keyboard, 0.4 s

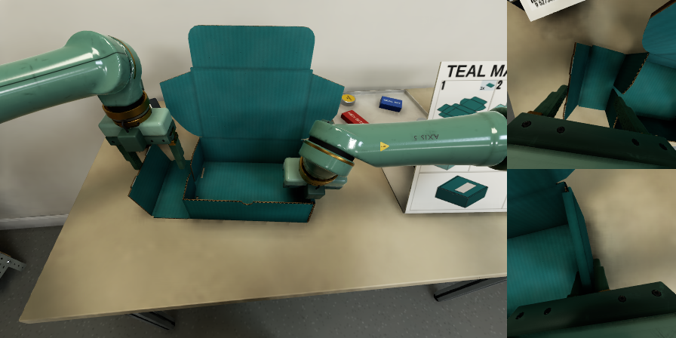R 114 438 312, 1 94 33, 100 0 -3, 9. L -199 368 326, 5 100 0, 100 -5 -2, 86. Base. Head 0 50. Camera 455, 0 77 64, 100 0 0

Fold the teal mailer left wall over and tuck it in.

R> x2 L> d29 f2 s2 l1 x1
